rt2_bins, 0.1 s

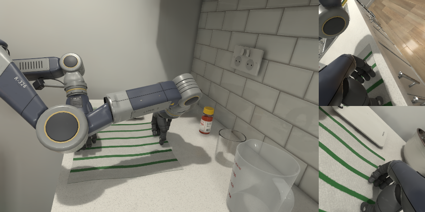R 460 -522 18, 1 1 -100, 68 73 1, 43, tips 15 18 124, 21 76 125, 4 76 125, -12 76 122, -28 79 109. L 273 -349 22, 9 -12 -99, 68 73 -3, 43, tips 15 -18 124, 21 -76 126, 4 -75 125, -12 -76 122, -27 -78 109. Camera -99 -787 371, 84 41 -36, 48 -87 11

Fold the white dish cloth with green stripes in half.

0 128 128 127 128 128 128 141 128 128 128 128 128 128 128 128 128 128 128 128 128 128 128 128 128 128 128 128 128 142 128 128 128 128 128 128 128 128 128 128 128 128 128 128 128
